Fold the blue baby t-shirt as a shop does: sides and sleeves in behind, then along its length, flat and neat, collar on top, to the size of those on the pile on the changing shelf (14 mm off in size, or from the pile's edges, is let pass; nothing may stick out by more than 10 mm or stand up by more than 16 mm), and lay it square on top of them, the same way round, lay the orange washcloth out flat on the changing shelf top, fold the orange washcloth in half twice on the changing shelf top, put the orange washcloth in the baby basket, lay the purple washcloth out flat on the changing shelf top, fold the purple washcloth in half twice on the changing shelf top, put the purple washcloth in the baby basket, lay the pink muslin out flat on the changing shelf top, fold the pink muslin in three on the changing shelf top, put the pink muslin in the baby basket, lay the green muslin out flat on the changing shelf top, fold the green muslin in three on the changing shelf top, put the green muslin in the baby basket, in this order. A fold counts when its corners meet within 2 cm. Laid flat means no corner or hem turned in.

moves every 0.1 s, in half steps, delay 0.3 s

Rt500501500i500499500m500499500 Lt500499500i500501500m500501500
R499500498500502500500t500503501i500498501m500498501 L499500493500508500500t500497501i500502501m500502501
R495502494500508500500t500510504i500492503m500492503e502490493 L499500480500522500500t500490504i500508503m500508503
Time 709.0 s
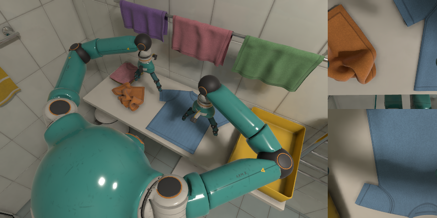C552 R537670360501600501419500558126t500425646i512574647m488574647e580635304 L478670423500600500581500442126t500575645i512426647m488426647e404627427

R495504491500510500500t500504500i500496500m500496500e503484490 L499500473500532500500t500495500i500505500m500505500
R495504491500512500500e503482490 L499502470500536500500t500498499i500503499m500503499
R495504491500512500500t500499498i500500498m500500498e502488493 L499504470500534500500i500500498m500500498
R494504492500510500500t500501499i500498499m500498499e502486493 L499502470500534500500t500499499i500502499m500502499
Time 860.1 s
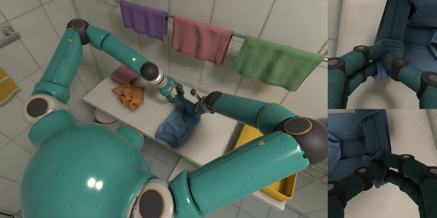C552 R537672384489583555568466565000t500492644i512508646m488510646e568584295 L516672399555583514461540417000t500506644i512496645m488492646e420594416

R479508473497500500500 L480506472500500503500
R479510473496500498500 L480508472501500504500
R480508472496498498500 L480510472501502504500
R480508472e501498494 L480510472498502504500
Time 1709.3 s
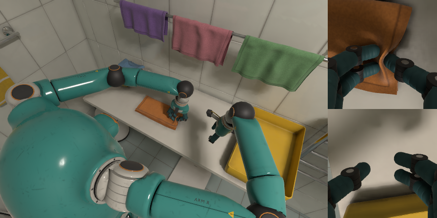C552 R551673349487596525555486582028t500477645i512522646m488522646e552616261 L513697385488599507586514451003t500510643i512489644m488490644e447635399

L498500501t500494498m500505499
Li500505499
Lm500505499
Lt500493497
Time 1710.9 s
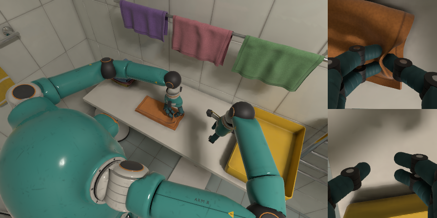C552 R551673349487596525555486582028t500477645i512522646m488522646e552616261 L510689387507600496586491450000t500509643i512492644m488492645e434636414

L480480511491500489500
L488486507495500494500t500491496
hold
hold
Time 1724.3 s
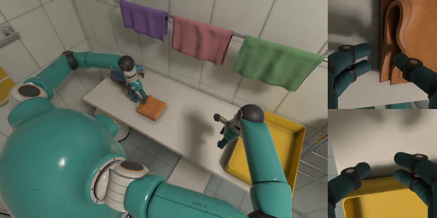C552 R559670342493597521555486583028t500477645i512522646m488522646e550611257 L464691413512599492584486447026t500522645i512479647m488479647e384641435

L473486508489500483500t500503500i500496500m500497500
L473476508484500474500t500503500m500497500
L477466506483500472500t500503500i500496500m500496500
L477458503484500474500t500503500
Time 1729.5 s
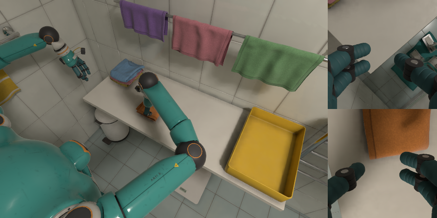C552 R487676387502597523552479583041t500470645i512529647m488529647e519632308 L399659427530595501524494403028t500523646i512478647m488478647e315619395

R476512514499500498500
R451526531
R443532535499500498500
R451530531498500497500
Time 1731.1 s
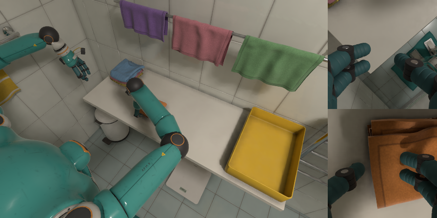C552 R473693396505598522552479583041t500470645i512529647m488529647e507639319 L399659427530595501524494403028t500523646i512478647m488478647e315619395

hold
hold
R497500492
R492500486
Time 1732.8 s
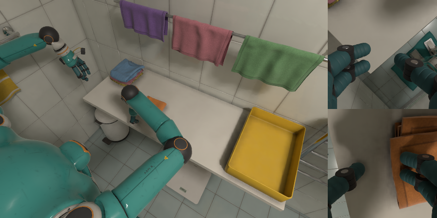C552 R469694388505597522552479583042t500470645i512529647m488529647e510641316 L399659427530595501524494403028t500523646i512478647m488478647e315619395

R505500509
R505500509
R505500509
hold
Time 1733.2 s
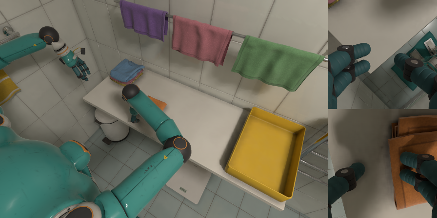C552 R470694390505598522552479583042t500470645i512529647m488529647e509641316 L399659427530595501524494403028t500523646i512478647m488478647e315619395

R501500502
hold
hold
R501502507
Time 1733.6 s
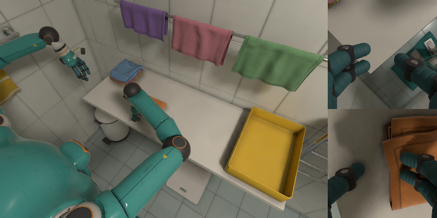C552 R471694391505597522552479583041t500470645i512529647m488529647e509640317 L399659427530595501524494403028t500523646i512478647m488478647e315619395

R501502514
R502500516
R502500512
R502500509
R499498506t500498500i500502500m500502500
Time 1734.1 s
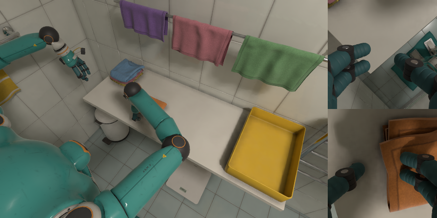C552 R471695393505598522552479583041t500470645i512529647m488529647e507640318 L399659427530595501524494403028t500523646i512478647m488478647e315619395

R500488503498500501500
R500476500496500501500t500496500i500504500m500504500
R500462500496500501500e497486505
R499454498497498502500
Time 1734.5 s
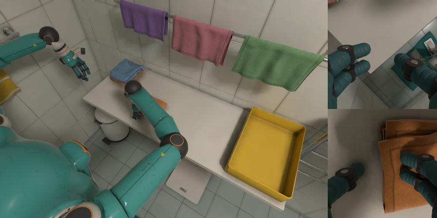C552 R471694395505598521552479583043t500469645i512529647m488529647e507640319 L399659427530595501524494403028t500523646i512478647m488478647e315619395

R498468497
R499488498498500501500
R500500500
hold
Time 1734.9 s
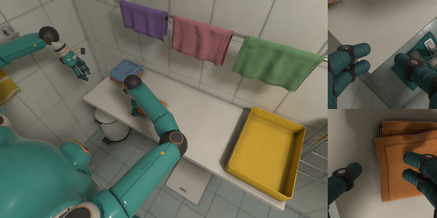C552 R471687395504598519552482583049t500466645i512532647m488532647e506637320 L399659427530595501524494403028t500523646i512478647m488478647e315619395

hold
hold
R511494488503500498500 L533506494500494500500t500501500
R523490477505500496500t500501500i500499500m500499500 L570512488498488501500i500499500m500499500
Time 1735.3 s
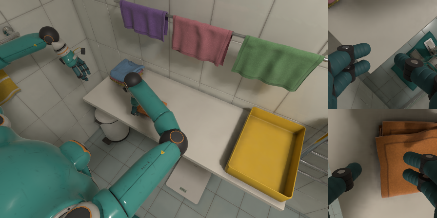C552 R471686394503598518552483584049t500466645i512533647m488533647e506636320 L399659427530595501524494403028t500523646i512478647m488478647e315619395

R528490470506500495500 L586514485498484501500
R528490470508500497500 L585514488500484503500t500501500
R523488468508500497500 L582516488500484500500
R522490467505500496500 L579518490500486500500t500501500i500499500m500499500
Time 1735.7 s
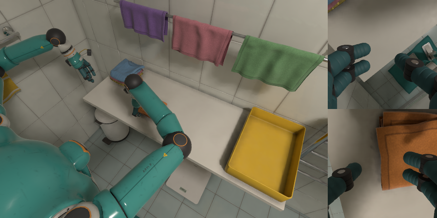C552 R474684391505598521552480583049t500466645i512532647m488532647e509636317 L409661425530595502529493405029t500524646i512478647m488477647e321622398

R524492466505500496500t500504499i500497499m500497499 L581518492500486500500
R525494464506500495500t500501500i500499500m500499500 L582518494498484501500t500501500i500498500
R524496463506500495500t500504500i500497500m500497500 L582520494498484501500
R523496464506500498500t500500501i500500501m500500501 L577520495500486500500t500501500m500499500
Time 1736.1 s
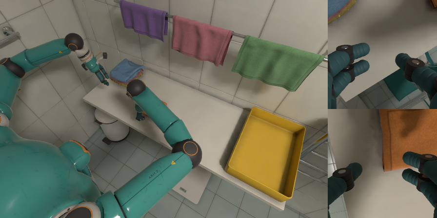C552 R479682384508596526551474582048t500467645i512532647m488532647e516635310 L426664423528596505540493409031t500525646i512477647m488476647e337628405

R521496463506500498500 L579520496500486500500
R524498460506500495500t500499500 L580520498501484502500
R523500456509500493500 L584522500502486503500
R524502450512502493500 L588522501505488503500t500501500
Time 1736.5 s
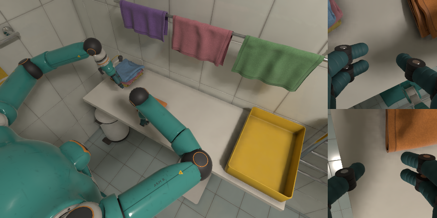C552 R484681376511594531550468580044t500469646i512530647m488530647e524635300 L446669421526596507551492415033t500526646i512475647m488475647e358632407

R525504444512502493500 L592524503507488505500
R525504439512500493500 L598524504507486505500
R524506437512500493500i500499499 L597526507507486505500
R524508437512500493500 L594528509507488505500i500499500m500499500
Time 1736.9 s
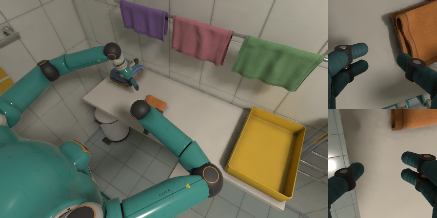C552 R489681367515591538549460577044t500469645i512531647m488531647e529635291 L462673421523597511559496419034t500526646i512475647m488475647e373633406

R521508443511500491500 L586528508507488505500
R517506451511500491500 L573528508507488505500
R511504463512500493500 L553530506507488505500
R506504475511500494500 L534532504505490503500
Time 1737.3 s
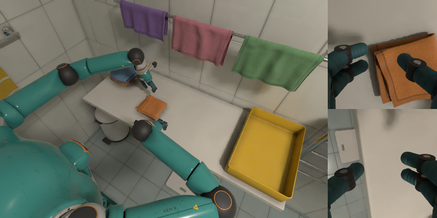C552 R494682353520586546546450573044t500469645i512530646m488531647e534635275 L482679423517597517566502425035t500527646i512475647m488475647e397631398

R503502488506500495500 L515532503504494502500
L505532503
L500536503
L499538498
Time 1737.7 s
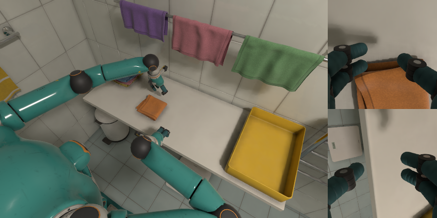C552 R496683346525581553543441569044t500469645i512529646m488531647e536635264 L493686423511597522572507431035t500527646i512474647m488474647e416630384

L499538498
L499538498
L499524498
hold
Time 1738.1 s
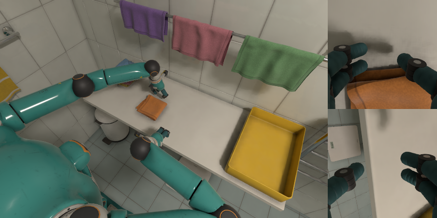C552 R496683346525581553543441569044t500469645i512529646m488531647e536635264 L492694424511597522572507431035t500527646i512474647m488474647e416634383

hold
hold
L495502491
L488502482t500501500
L484502477
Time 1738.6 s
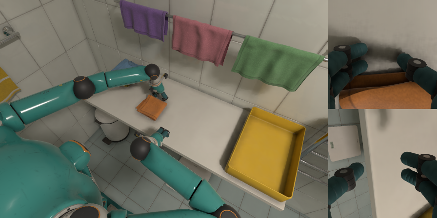C552 R496683346525581553543441569044t500469645i512529646m488531647e536635264 L492697423512597522572507431035t500526646i512474647m488474647e416636383

L483502475
L484502474
L486502476
L486502476i500500499
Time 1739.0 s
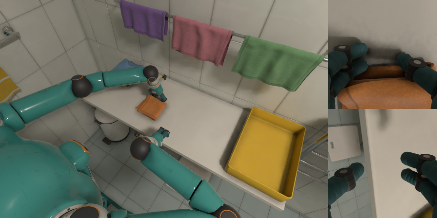C552 R496683346525581553543441569044t500469645i512529646m488531647e536635264 L490697420512597522572507431035t500526645i512474647m488474647e410638388

L486502476
L484502477t500502500
L485502478
L490500485
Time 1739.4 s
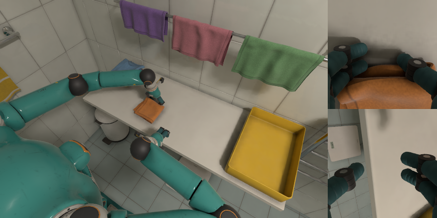C552 R496683346525581553543441569044t500469645i512529646m488531647e536635264 L487697414512597522573507432035t500526645i512475647m488474647e405639391

hold
hold
hold
L495500491
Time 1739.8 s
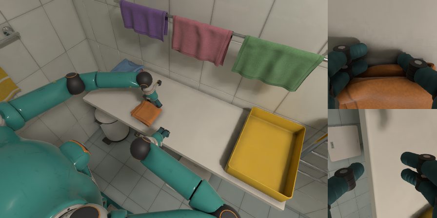C552 R496683346525581553543441569044t500469645i512529646m488531647e536635264 L484697411512597522572507431036t500527645i512474646m488474647e402640393

L489500483500498500500
L485502478t500500501
L485502478500496500500e487512506
L487502477t500499500e490512503
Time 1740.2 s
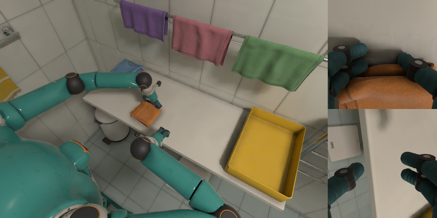C552 R496683346525581553543441569044t500469645i512529646m488531647e536635264 L483697409511597522573507432036t500528645i512474646m488474647e401640394

L487502477e490510503
L487502477500498500500
L485502478
L485500478500498500500
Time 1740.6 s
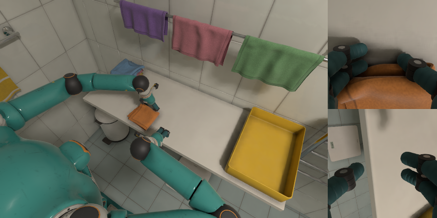C552 R496683346525581553543441569044t500469645i512529646m488531647e536635264 L480697404511597522574507433035t500526645i512474646m488474647e398642395

L485500478
L488502479500496503500t500501500
L489500480t500501501
L493500485500498500500
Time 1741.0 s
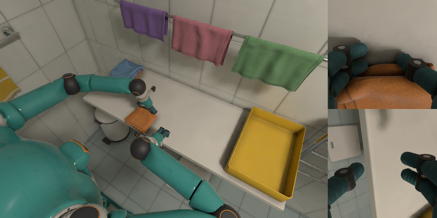C552 R496683346525581553543441569044t500469645i512529646m488531647e536635264 L477697400511597523575507434035t500526645i512474646m488474647e396643396

hold
Lt500501500
hold
hold
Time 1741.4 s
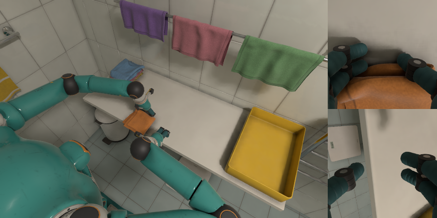C552 R496683346525581553543441569044t500469645i512529646m488531647e536635264 L475697396510597523576507436036t500527646i512474646m488474647e395644396

L505498509
L510494515
L507488512
L502486506
L497484502
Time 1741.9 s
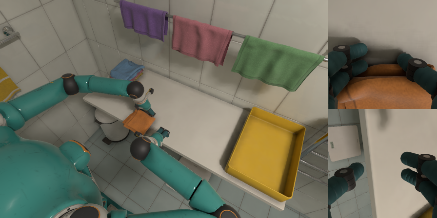C552 R496683346525581553543441569044t500469645i512529646m488531647e536635264 L476697397510597523576507436036t500527646i512474646m488474647e395644396

L494482502
L495480504
L495478504
L494478502
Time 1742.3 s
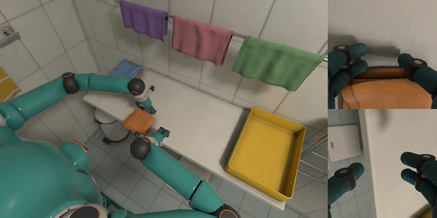C552 R496683346525581553543441569044t500469645i512529646m488531647e536635264 L476694399510597523576507436036t500527646i512474646m488474647e396642396

L492478503
L491478505
L491478505
L491480505
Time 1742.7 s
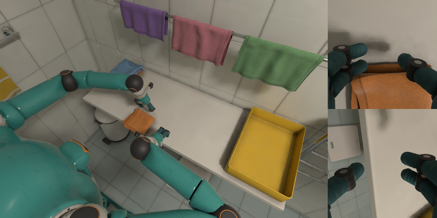C552 R496683346525581553543441569044t500469645i512529646m488531647e536635264 L475689400510597523576507436036t500527646i512474646m488474647e394639398

L488480504497500500500t500502500i500498501m500498500
L482482507491498492500
L475482507482496484500t500503500i500496500m500496500
L465486507478496479500
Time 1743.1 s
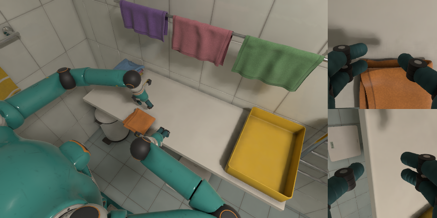C552 R496683346525581553543441569044t500469645i512529646m488531647e536635264 L473685400510597523576507436036t500527646i512474646m488474647e393637399

L457484506478496479500t500503500i500497500m500497500
L447484504477496480500t500503500i500497500m500497500
L440482502477496480500t500503500i500496500m500497500
L433484502478496479500t500503500i500496500m500497500
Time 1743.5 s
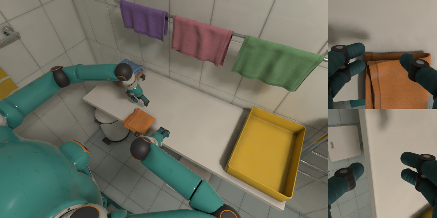C552 R496683346525581553543441569044t500469645i512529646m488531647e536635264 L467681402522597511578490438043t500530646i512471647m488470647e379639404

L427486502478496479500t500503500i500497500m500497500
L422486501477496480500t500504500i500497500m500496500e394522492
L419486501477496480500i500497500
L414488502477496480500t500504500i500496500m500496500
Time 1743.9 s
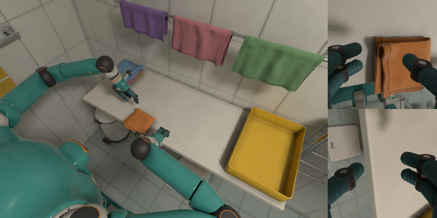C552 R496683346525581553543441569044t500469645i512529646m488531647e536635264 L456677402534594498577471443049t500533646i512467647m488468647e363642406

L419488501481496482500
L449494500487498490500
L483498501495500497500
L501500502
